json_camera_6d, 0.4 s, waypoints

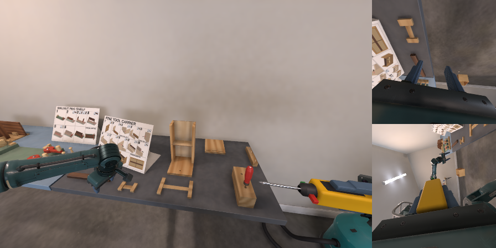R 329 155 292, -98 -9 19, 0 90 43, 42. L -341 249 549, -43 71 56, -41 40 -82, 55. Base. Head 11 26. Camera 624, 0 -90 -43
{"right": {"position": [0.329, 0.155, 0.292], "rotation": [0.206, -0.424, 0.882, 0.003, 0.901, 0.433], "gripper": 0.042}, "left": {"position": [-0.341, 0.249, 0.549], "rotation": [0.802, 0.585, -0.121, -0.414, 0.399, -0.818], "gripper": 0.055}, "base": [0.000, 0.000, 0.000], "head": [0.200, 0.451]}

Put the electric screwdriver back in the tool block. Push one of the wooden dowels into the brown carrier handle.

{"right": {"position": [0.329, 0.155, 0.295], "rotation": [0.205, -0.422, 0.883, 0.001, 0.903, 0.431], "gripper": 0.032}, "left": {"position": [-0.341, 0.249, 0.552], "rotation": [0.802, 0.585, -0.122, -0.414, 0.397, -0.819], "gripper": 0.055}, "base": [0.074, -0.011, 0.081], "head": [0.201, 0.452]}
